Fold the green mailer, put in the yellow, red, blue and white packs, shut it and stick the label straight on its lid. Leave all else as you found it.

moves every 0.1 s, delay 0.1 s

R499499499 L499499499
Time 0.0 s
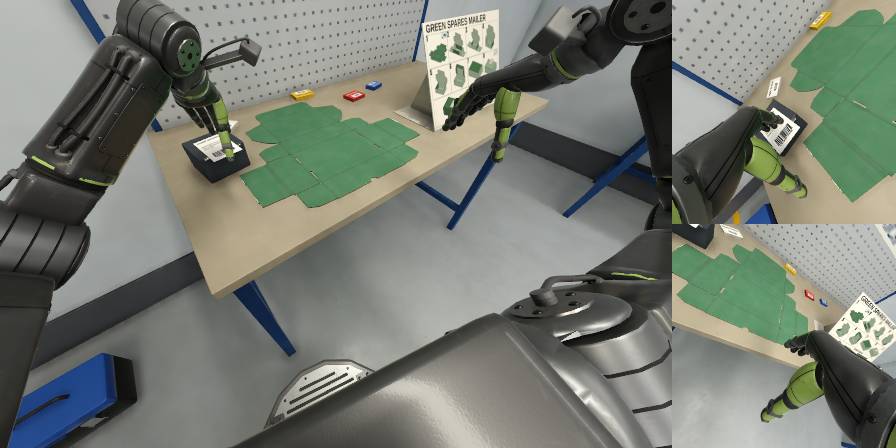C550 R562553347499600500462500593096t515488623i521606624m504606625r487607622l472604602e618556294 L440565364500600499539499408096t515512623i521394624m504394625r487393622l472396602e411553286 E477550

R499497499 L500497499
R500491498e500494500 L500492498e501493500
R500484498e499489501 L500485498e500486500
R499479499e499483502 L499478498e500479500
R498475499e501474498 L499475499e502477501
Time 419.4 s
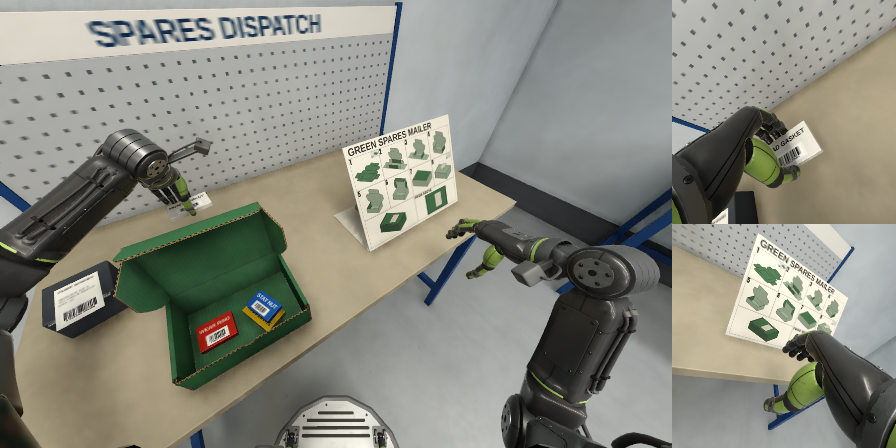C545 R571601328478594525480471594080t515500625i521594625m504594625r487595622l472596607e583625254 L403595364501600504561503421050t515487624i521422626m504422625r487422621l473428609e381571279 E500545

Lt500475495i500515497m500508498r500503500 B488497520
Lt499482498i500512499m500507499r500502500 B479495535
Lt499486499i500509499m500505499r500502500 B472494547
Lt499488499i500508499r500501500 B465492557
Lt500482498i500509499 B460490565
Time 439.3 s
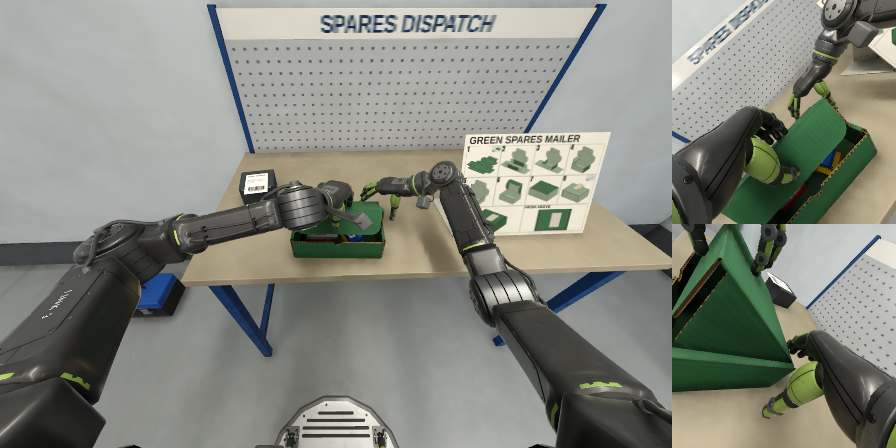C545 R533618386476596514417472548095t515492624i521602625m504602626r487602622l472598606e575596298 L504598358513594532465534413051t515487625i521419626m504421625r487424622l473422609e414573305 E500545

R499499499500502500500 L497502503501502500500i500505500r500502500l500502500
L497503502t500493500m500502500r500502500
Ri501499500 L498505500r500502500l500502500
L499507499501500500500t499493499
L499508498500500500500t499495499
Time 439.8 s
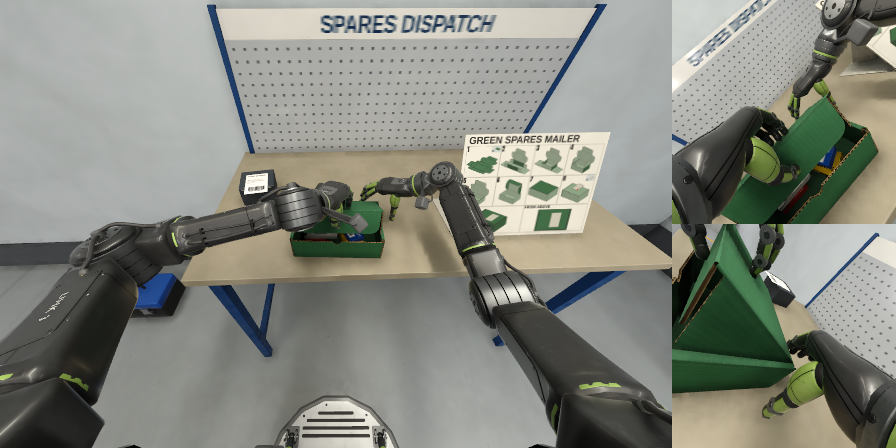C545 R533618386476596514418472549095t515492624i521602625m504602626r487602622l472598606e575597298 L503600359514593533464536414049t515486625i521421625m504423625r488426622l473425609e413575305 E500545

L499509498498500500500t499496499i499502500
L499509498497500501500t499497500
L499509498495500503500t499497500m501500500
L500508498494500503500t499497500i500501500
L500505499495499502500i500499500
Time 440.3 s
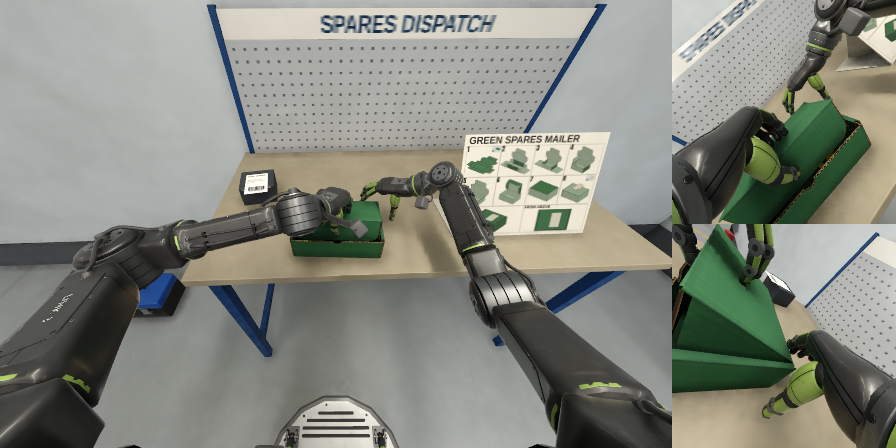C545 R533618386476596514418472549095t515492624i521601625m504602626r487602622l472598606e575597298 L503604358512595528463530412051t515488625i521422625m504422625r488427622l473425609e413575305 E500545

Lt499496500
L499500499499500501500t500496500m499500500
Ri501500500
Li500501500
Ri501499501 Lm500501500
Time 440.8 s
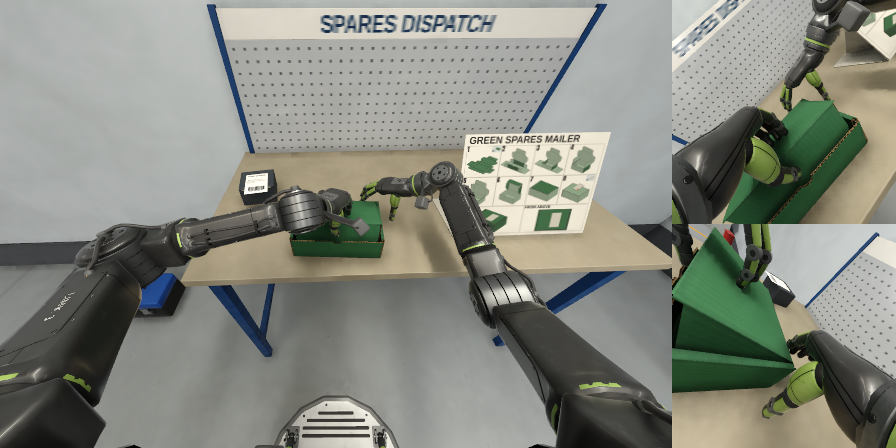C545 R533618386476596514418472549095t515492624i521601625m504602626r487602622l472598606e575597298 L503604357511596526463528412053t516489625i521421625m504421625r488427622l473425609e414575305 E500545

Ri501498501 L498500501t499498500i500501500
Ri501497501 L496500501498502501500t500499500i500501500m501500500
Ri501496501 L494501497497502502500t500502500i500498500m500498500r500498500l500498500
L493504489495501502500t499504500i500495500m500496500r500495500l500495500
L494507483495500502500t499502500i500498500m500498500r500497500l500497500
Ri499500500 L496509484t500504500i500497500m500498500r500496500l500496500
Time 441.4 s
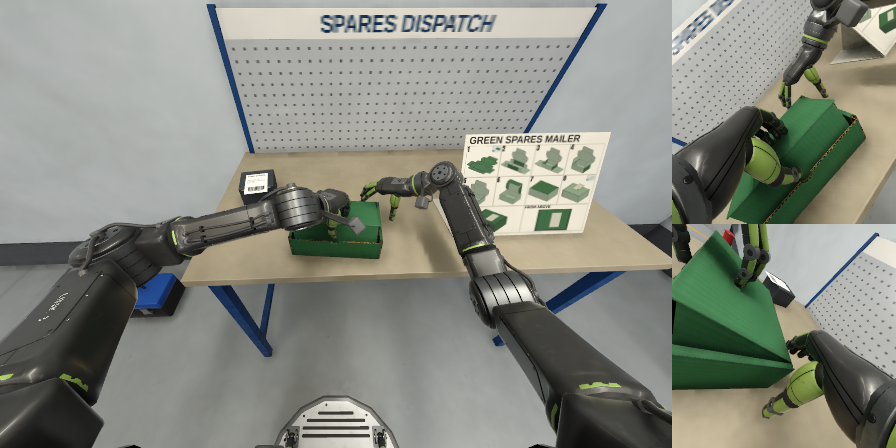C545 R533618386476596514418472549094t515492624i522599626m504602626r487602622l472598606e575597298 L501605355510597522461524411058t516491625i521418625m504418625r488425622l473423610e412574304 E500545

Ri499502500 L498511488498500501500t500513500i500486500m500486500r500481500l500482497
Ri499503499 L499513491t499511499i500483499m500484499l500482496e498503498
L500514494i500489499m500484499r500484499l500486496
L500514497i500498499m500490499
L500512498i500502500m500495500
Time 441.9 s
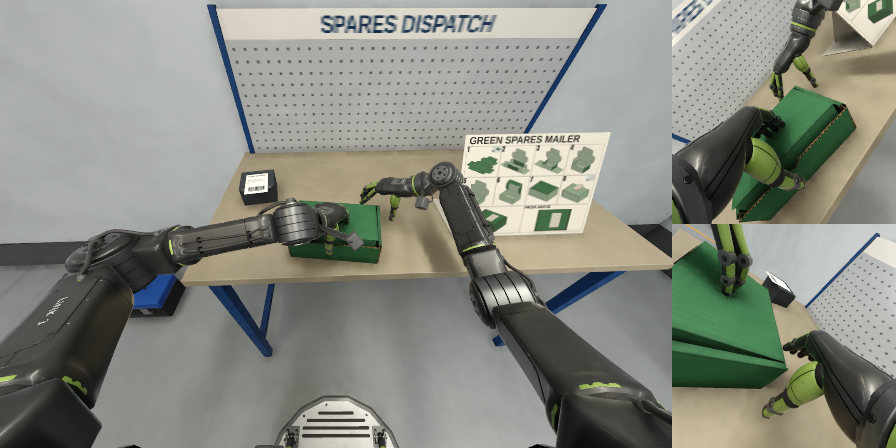C545 R533619386476596514417472549093t515492624i521598627m504602626r487602622l472598605e575597298 L500612350508598519461521411088t515503624i521401625m504399624r487404622l473403606e411578303 E500545

L500506499500500500500i500502501m500499501
L500502499i500503501m500501501
Lm500503501
Lm500504501
Lm500506501
Lm500507501
L500498498i501502501m500508501
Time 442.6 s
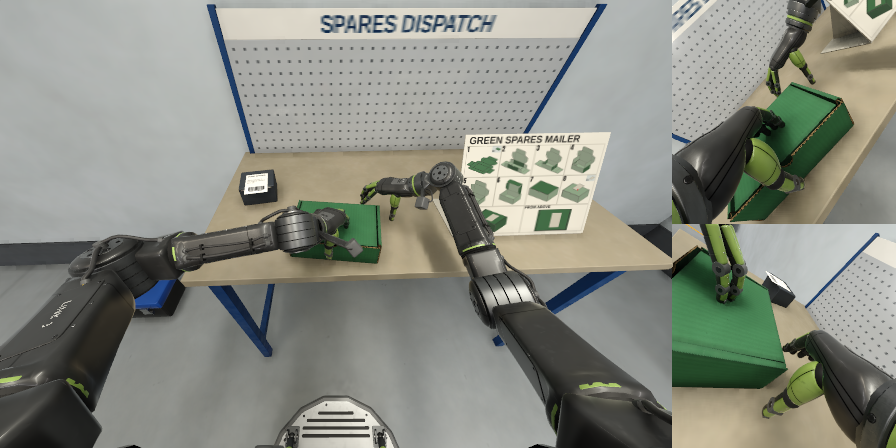C545 R533619386476596514417472549093t515492624i521597627m504602626r487602622l472598605e575597298 L500614350509598520461522411088t515503624i521403625m504397625r487403621l473402606e411579302 E500545

L500492498m500508501
R503494502500499499500t500510500i500496499m500491500r500490500l500490504 L495482500t500487500i500512500m500510500r500512500l500515504
R510483508500498498500t500512500i500495499m500489500r500489500l500488504 L486468505501498500500t500486501i500510500m500512500r500513500
R514472509499496496500m500489500r500489500l500488503 L475464512503496499500t500487500i500509499m500511499r500513500
R515466501497493494500t500509500i500493499m500489500r500489500l500490500 L465472521505493499500t500495500i500504500m500512500r500505500l500504500
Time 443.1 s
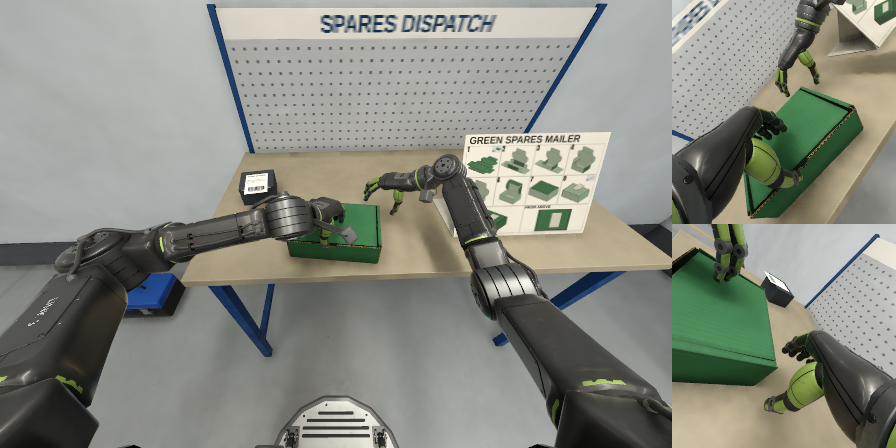C545 R536614388478597513416474547076t515502625i521593626m504593626r487593622l473587610e575593300 L496605351508597521462522410065t515492625i521414626m504411626r487414621l473416609e409575302 E500545

R511466491497490492500t500511500i500491500m500488500r500488500 L459480527507490499500t500497500i500504500m500505500r500505500e477489489
R504472482496489490500t500512500i500490500m500488500r500488500 L458484529508490499500t500497500i500505500m500504500
R499477477496488489500t500510500i500490500m500488500r500488500l499493499 L458484529508490499500t500496500i500505500m500505500r500505500l500505500
R495482473496486488500t500510500i500489500m500488500r500489500l499496500 L457486529508489499500t500496500i500505500r500505500
R495487477496488490500t500509500i500488500m500494500r500495500l500495500 L457489528507490498500t500496500i500505500m500505500r500505500
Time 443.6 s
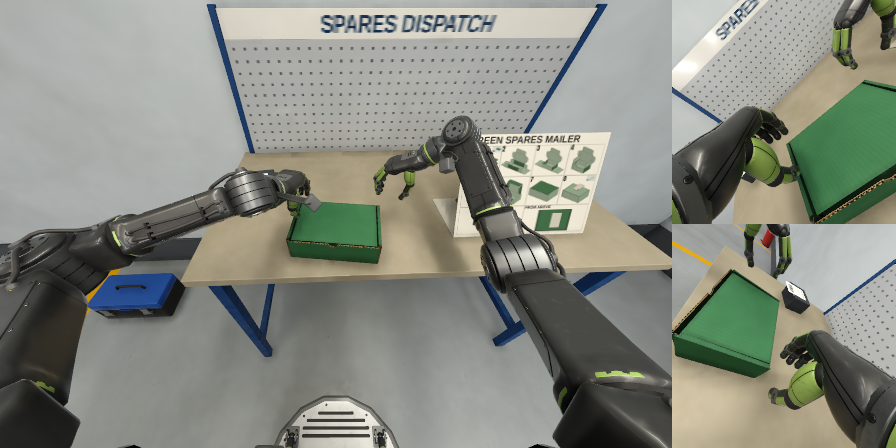C545 R540599381493600504405492530047t515516625i521580626m504576626r487576622l472576609e577580306 L474595367505594535479535409050t515486624i521421626m504422625r487421621l473420609e397570296 E500545

R497493488t500503500i500494500m500495500r500496500l500497500 L455494526507490498500t500496500i500504500e485499487
R499498496t500504500i500495500 L453497525508490499500t500500499i500501500m500501500e486500487
R500500498499500500500t501507499i500495499m500497499 L454499525508490499500t501490498i500506499m500503499e488502488
Rt500502500i500498500m499500500 L454499525507490499500t500498500i500501500m500501500
L454498525507490499500t500491499i500506499m500503499
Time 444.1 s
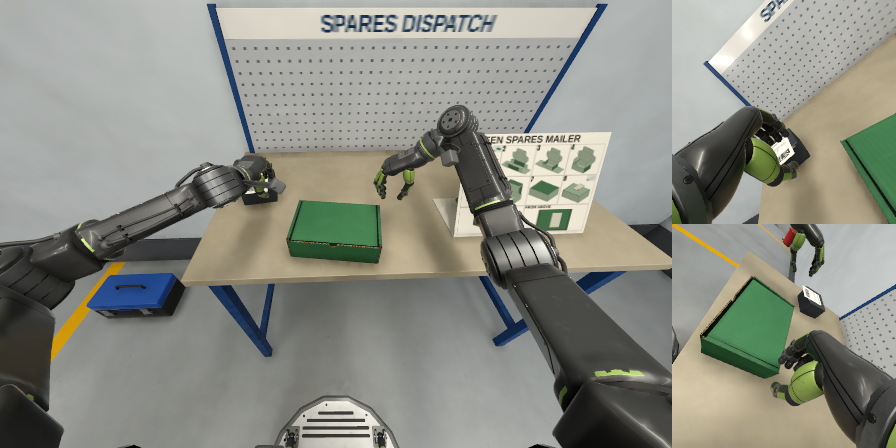C545 R539597376500600500403500523027t515527624i521568625m504568625r487570622l472572609e576578307 L446592384499588548499548412036t516478623i521428625m504427625r488425621l473423609e388569288 E500545

Rm500501500 L464497520506492499500t499503501i500498500m500499500
Rt500499500 L482499509
Lt500504501m500498501
L501498499
hold
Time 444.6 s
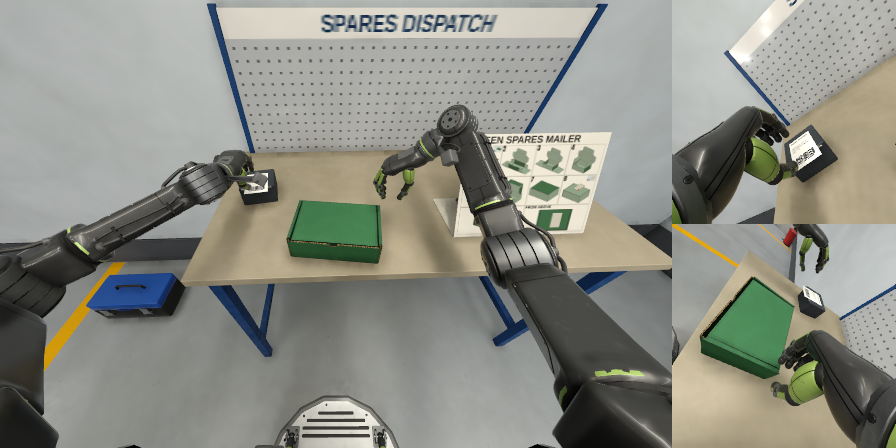C545 R539597376500600500403500523030t515524625i521569626m504569625r487570622l472572609e577578307 L436592390496585552506553415040t515480624i521426625m504425625r488425621l473423609e387570286 E500545

hold
hold
L502498499
L503498498
hold
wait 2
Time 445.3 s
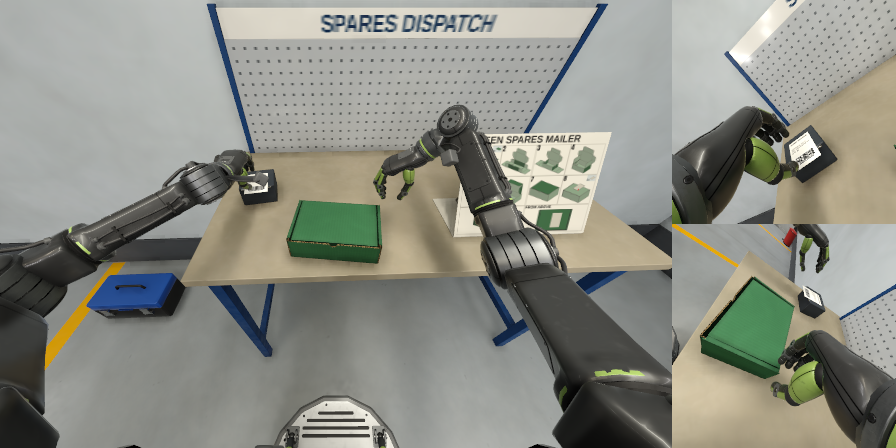C545 R539597376500600500403500523030t515524625i521569626m504569625r487570622l472572609e576578307 L436592390496585553506553415040t515480624i521426625m504425625r488425621l473423609e387571286 E500545

L500510501507500500500
L499521503513499501500
L499526504515499501500
L500526504515500501500e507527493
L500526503515500501500
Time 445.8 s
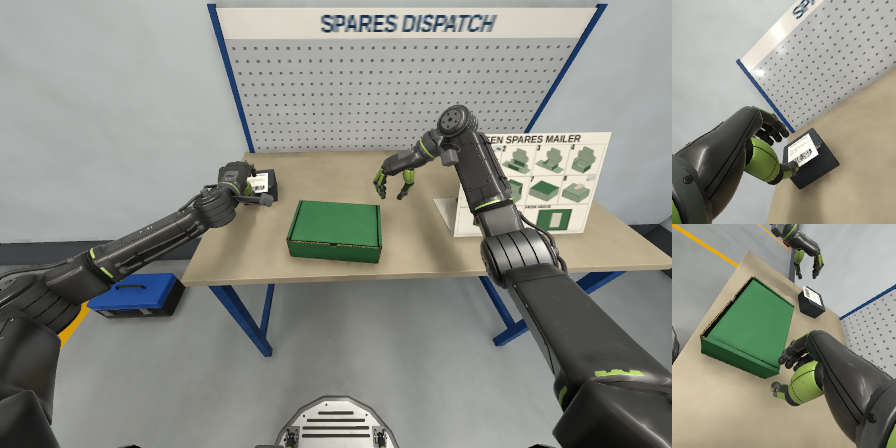C545 R539597376500600500403500523030t515524625i521569626m504569625r487570622l472572609e577578307 L436600392495574567506567426040t515480624i521426625m504425625r488425621l473423609e388579284 E500545

L500525505515500501500
L497525513515500501500
L496522520515500501500
L497514518509500501500
L498504513
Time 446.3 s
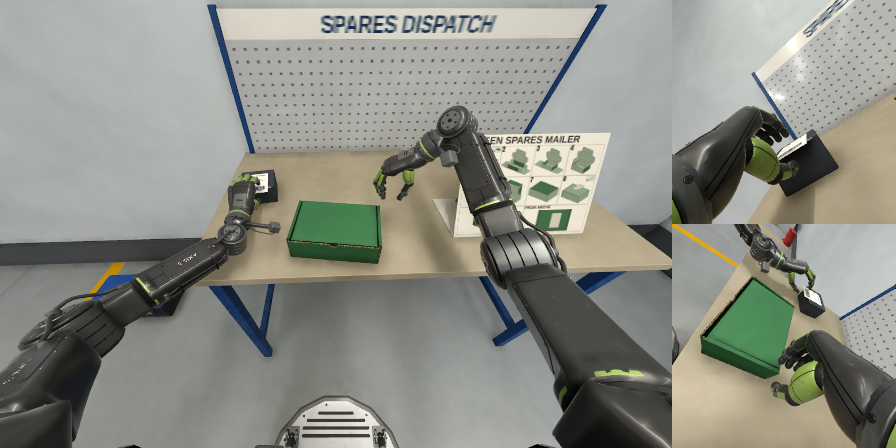C545 R539598376500600500403500523030t515524625i521569626m504569625r487570622l472572609e577578307 L434614401494554584504584446040t515480624i521426625m504425625r488425621l473423609e398596282 E500545

L498497511e507497510
L497497510e506496510
L499498506
hold
hold
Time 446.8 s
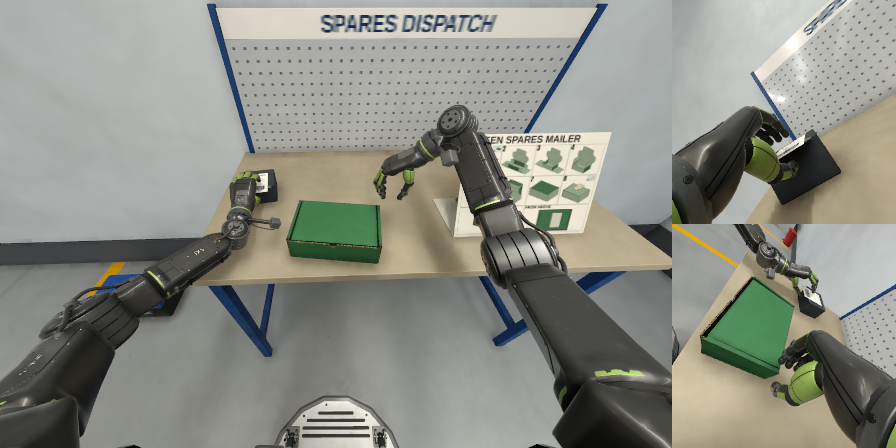C545 R539597376500600500403500523030t515524625i521569626m504569625r487570622l472572609e577578307 L433614405494553584504585447040t515480624i521426625m504425625r488425621l473423609e400595285 E500545

hold
hold
hold
L499498499
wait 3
Lt500495500i500504500m500505500r500505500l500505500
hold
Lt500495500i500504500m500505500l500505500
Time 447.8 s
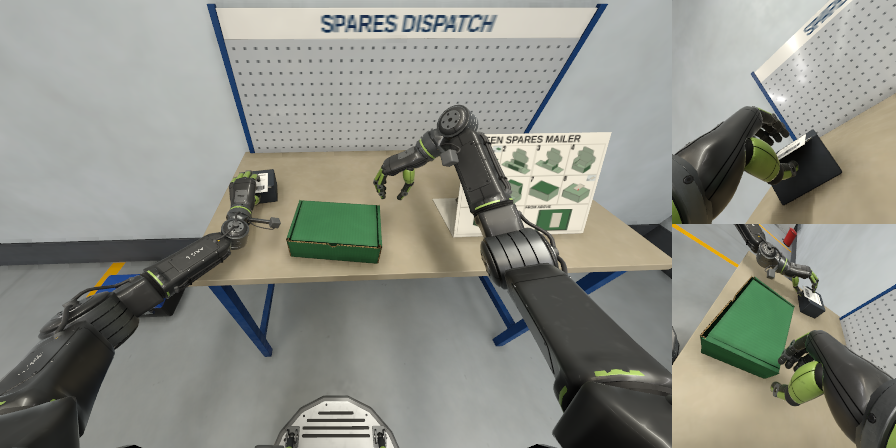C545 R539597376500600500403500523030t515524625i521569626m504569625r487570622l472572609e576578307 L433613405494553584504585447036t515478624i521427625m504428626r488427621l473425609e400595285 E500545

Lt500496500i500504500m500505500r500505500l500505500
Lt500496500i500504500m500505500l500505500
Lt500496500i500504500m500505500r500504500l500505500
Lt500496500i500504500m500505500r500505500l500505500
Lt500496500i500504500m500505500l500505500
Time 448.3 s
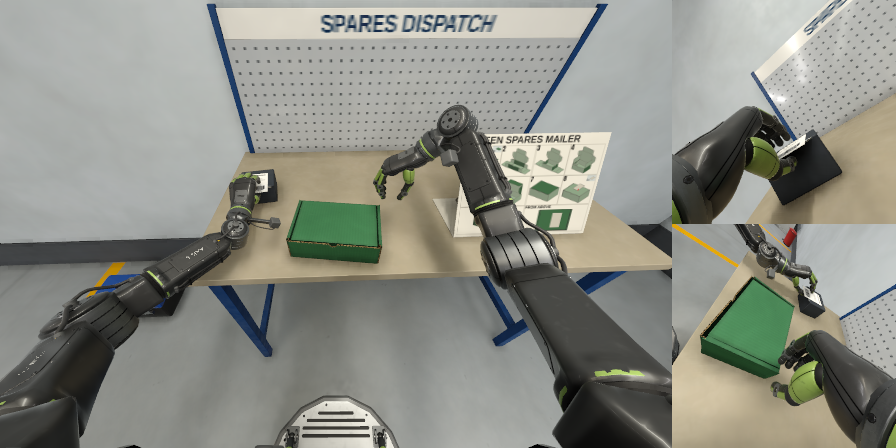C545 R539597376500600500403500523030t515524625i521569626m504569625r487570622l472572609e576578307 L433613405494553584504585447024t515473624i521433625m504435626r488433621l473432609e400595285 E500545

Lt500496500i500504500m500505500r500505500l500505500
Lt500496500i500504500m500506500r500505500l500505500
Lt500495500i500504500m500506500r500505500l500505500
Lt500495500i500504500m500506500r500505500l500505500
Lt500495500i500504500m500506500r500505500l500505500
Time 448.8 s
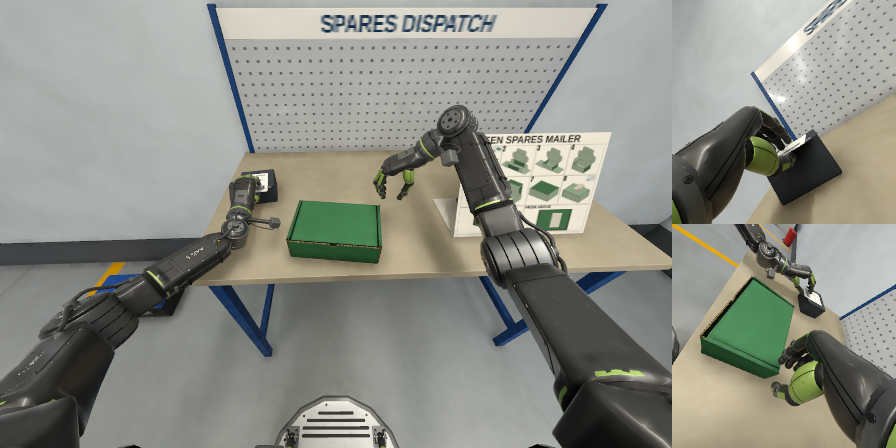C545 R539597376500600500403500523030t515524625i521569626m504569625r487570622l472572609e576578307 L433613405494553584504585447009t515466625i521440625m504444626r488441621l473440609e400595285 E500545

Lt500495500i500504500m500505500r500505500l500505500
Lt500495500i500505500m500501499r500505500l500504500
Lt500499500i500505500r500504500l500503500
Li500505500
Lt500496499i500501500m500503499r500504500l500503500
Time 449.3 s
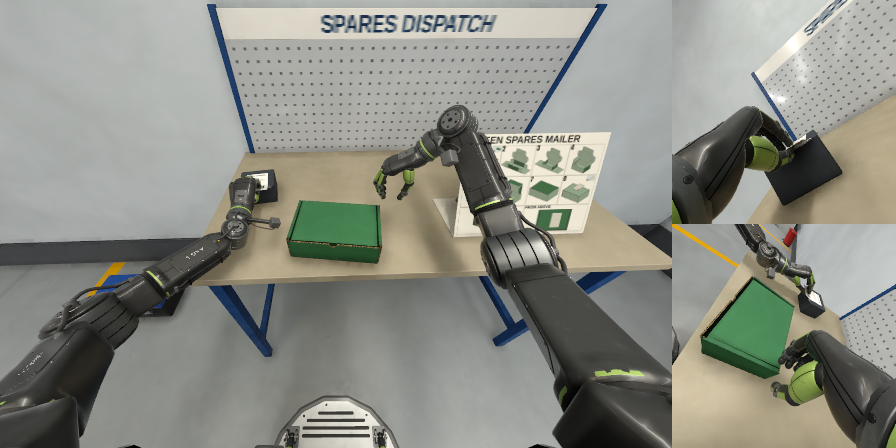C545 R539597376500600500403500523030t515524625i521569626m504569625r487570622l472572609e576578307 L433613405494553584504585447000t515461625i521445625m504446626r487448622l473446609e400595285 E500545

Lt500491497i499501499l500503500
Lt501489497r500501500
Li500503498m500503499r501502499
L500496499t501492498r501503499
L500489500r501503498
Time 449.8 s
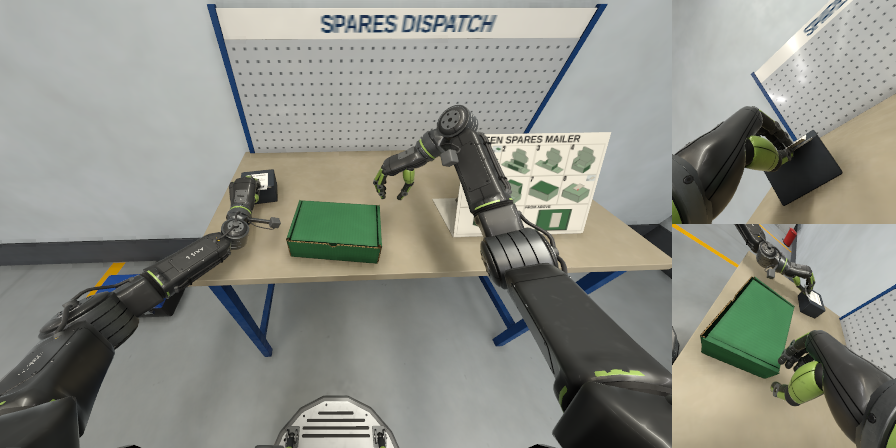C545 R539597376500600500403500523030t515524625i521569626m504569625r487570622l472572609e576578307 L433613405494553584504585447000t515459624i521446625m504447626r487449622l473450609e400595285 E500545

L500483501t500493498
L500481500
L501481499r500499500
L501480498
L500481498
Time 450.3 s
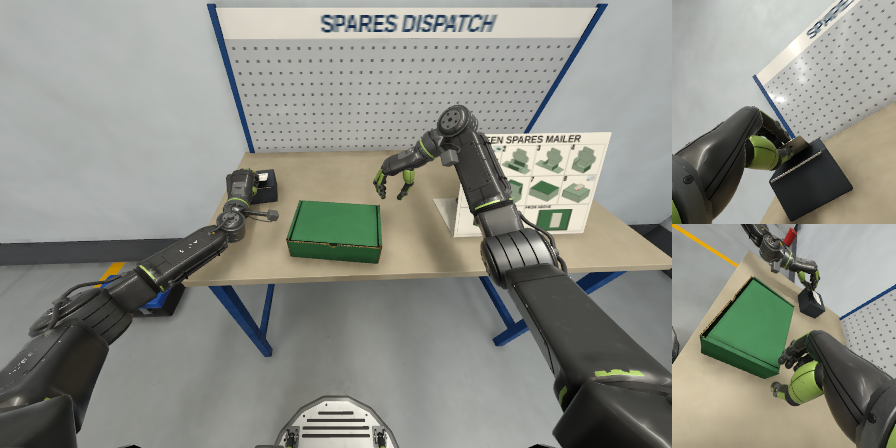C545 R539597376500600500403500523030t515524625i521569626m504569625r487570622l472572609e577578307 L433606406494553584504585447000t515458624i521446625m504447626r488451621l473450609e398592286 E500545

L500482498
L501477497e494488502
L502469493e491484502
L502463490e489482501
L503462489e490482500
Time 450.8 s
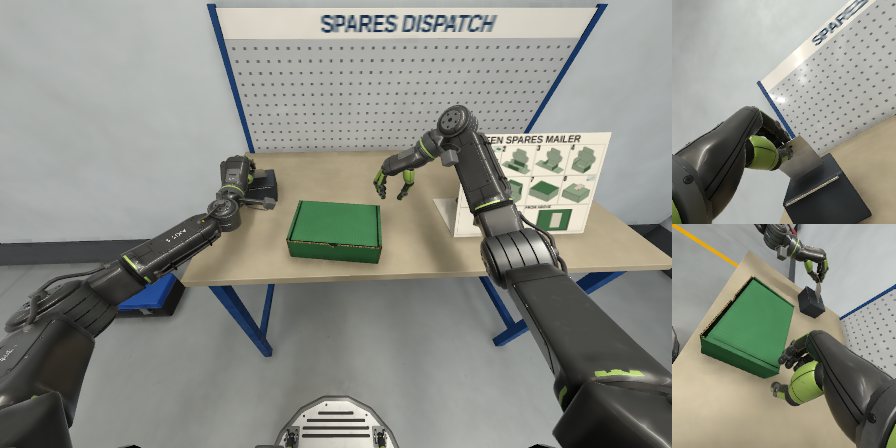C545 R539597376500600500403500523030t515524625i521569626m504569625r487570622l472572609e577578307 L433592404494553584504585447000t515458624i521446625m504447626r488450621l473450609e393584286 E500545

L503470491
L501485495
hold
hold
hold
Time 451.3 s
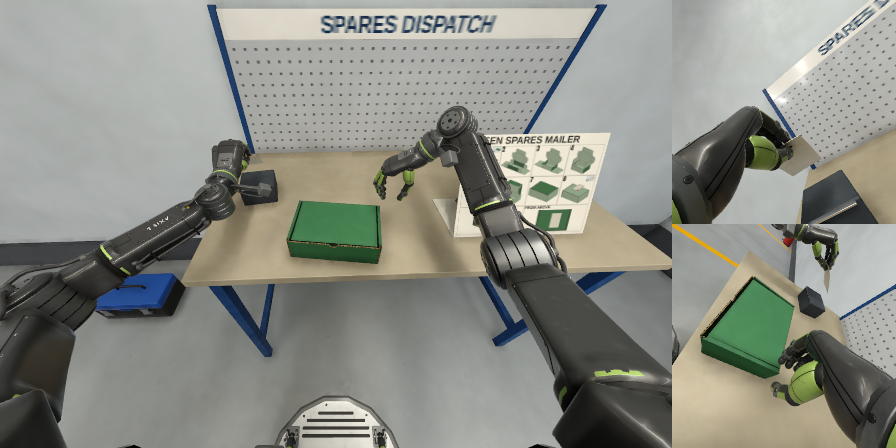C545 R539598376500600500403500523030t515524625i521569626m504569625r487570622l472572609e576578307 L433583401494553584504585447000t515458624i521446625m504447626r488450621l473450609e391581286 E500545

L519499488501502501500
L537500478501505501500
L544500474500505500500e506506503
L543500474500505500500e507505505
L543500474500505501500e510507506
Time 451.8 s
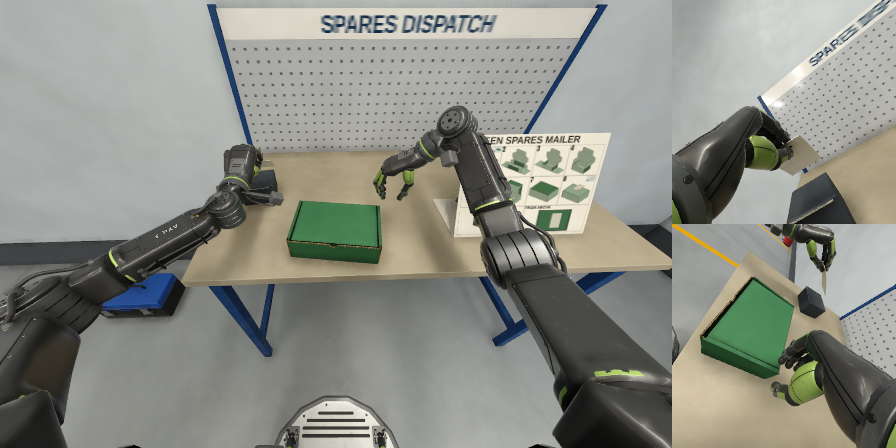C545 R539597376500600500403500523030t515524625i521569626m504569625r487570622l472572609e577578307 L446583394498553585501585447000t515458624i521446625m504447626r488450621l473450609e392583286 E500545

L543502475500505501500e511508506
L543501476500505500500
L543502476500505500500
L544502478500506501500
L544503480500506501500e521508511
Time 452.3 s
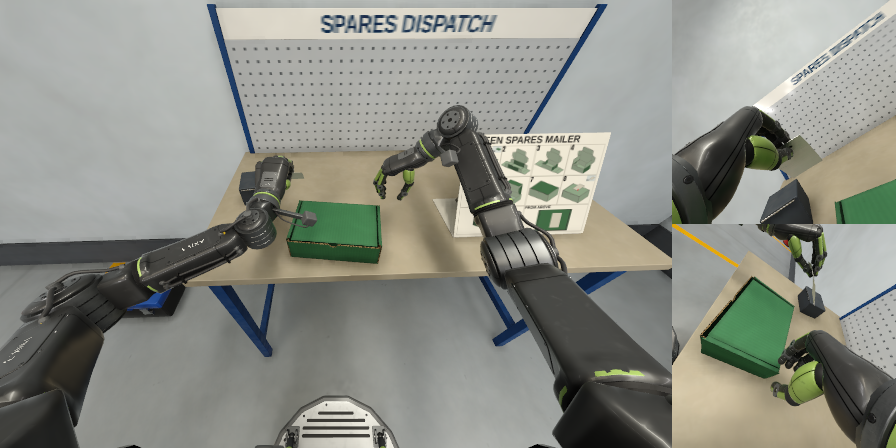C545 R539597376500600500403500523030t515524625i521569626m504569625r487570622l472572609e576578307 L470584381506553585495585448000t515458624i521446625m504447626r488450621l473450609e399588289 E500545

L545503480500505500500e524508512
L545503480500505500500e526509512
L545504480500506500500e527509510
L541503481500505500500e526509508
L525508483500503500500
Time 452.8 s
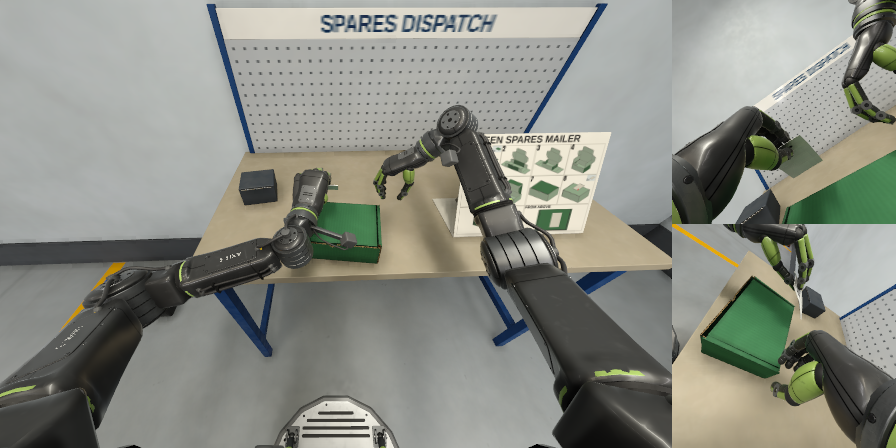C545 R539597376500600500403500523030t515524625i521569626m504569625r487570622l472572609e576578307 L497587370515553584489585448000t515458624i521446625m504447626r488450621l473450609e415594296 E500545

L508514486
L499516486
L497514486
L498508491
hold
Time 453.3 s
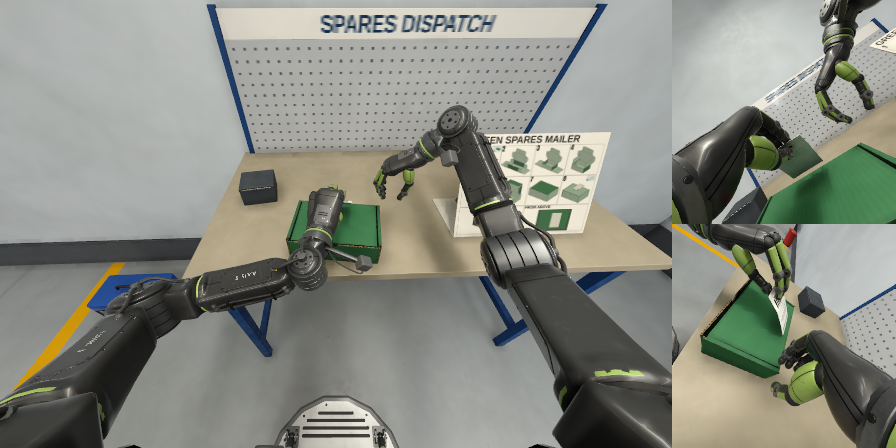C545 R539597376500600500403500523030t515524625i521569626m504569625r487570622l472572609e576578307 L501594362516553583488585449000t515458624i521446625m504447626r488450621l473450609e415599292 E500545

hold
hold
R488499499 L498504498500502500500
R477500498 L496509496500503500500
R472501498 L495512494e494501496
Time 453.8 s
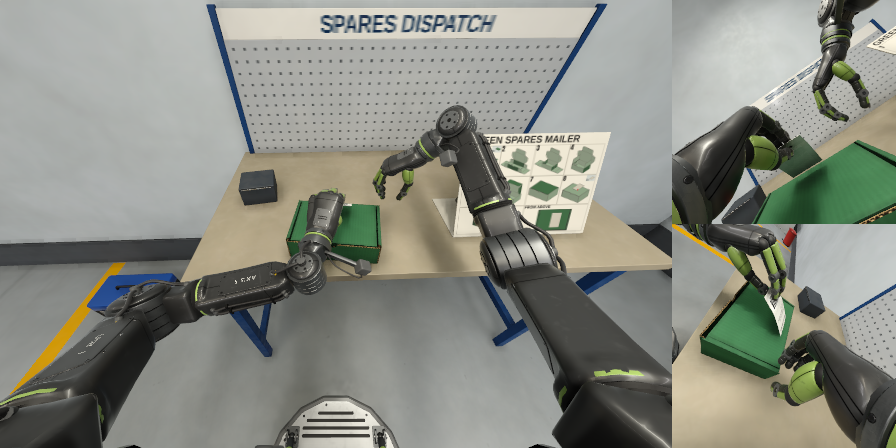C545 R537597376500600500403500523030t515524625i521569626m504569625r487570622l472572609e575578307 L501595362517553583487585449000t515458624i521446625m504447626r488450621l473450609e414599292 E500545

R473502499501501500500 L497511493
R474502499 L499511492
R475502498500501500500 L500512492
R475502498 L500512493
R476502499 L500511494
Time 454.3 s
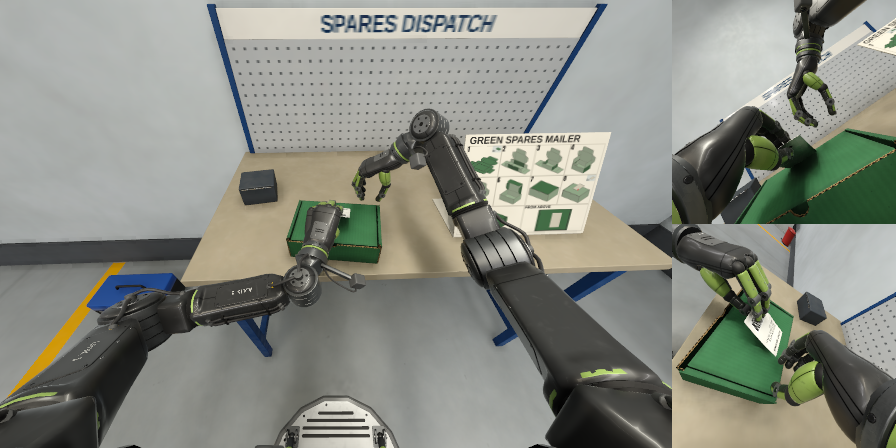C545 R522599376500600500403500524030t515524625i521569626m504569625r487570622l472572609e566580309 L500603358518553583486585449000t515458624i521446625m504447626r488450621l473450609e412602288 E500545

R485500499 L500507496
R495499498 Li499503499m500504498
hold
hold
R486504499
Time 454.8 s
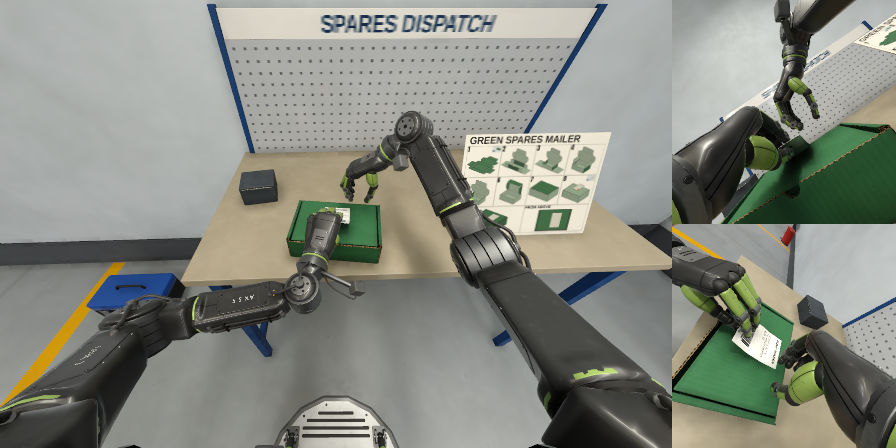C545 R516600376500600500403500524030t515524625i521569626m504569625r487570622l472572609e564580309 L500605357518553583486585449000t515458624i521446625m504448625r488450621l473450609e413603287 E500545

R470508499
R463510499
R467510499
R480511499
R494512499
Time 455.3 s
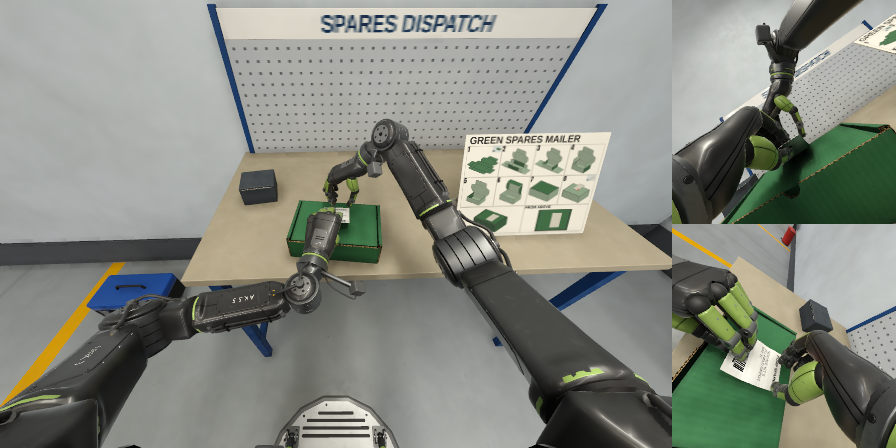C545 R503604377500600500403500524030t515524625i521569626m504569625r487570622l472572609e556580310 L500605357518553583486585449000t515458624i521446625m504448625r488450621l473450609e413603287 E500545

R501514499
R502513499
R501507499
hold
hold
